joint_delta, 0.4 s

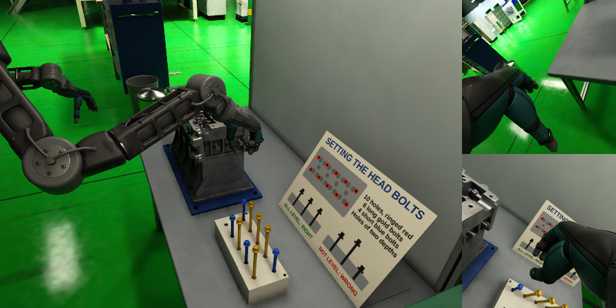R joints -25 41 50 96 35 -70 19, 324 -749 288, 0 0 -100, 64 -77 0, 23, tips 15 28 124, 24 66 126, 6 66 126, -10 41 66. L joints 40 12 -64 80 8 -70 62, 576 -4 163, 0 0 -100, -100 0 0, 96, tips 15 12 123, 21 -106 124, 4 -106 125, -13 -107 122. Torso joints 450. Camera -445 -968 782, 80 26 -54, 31 -95 0

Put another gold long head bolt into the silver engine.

R458468545414548593397500t500500500i500500500m500500499r500500500 L500500500499499501500500
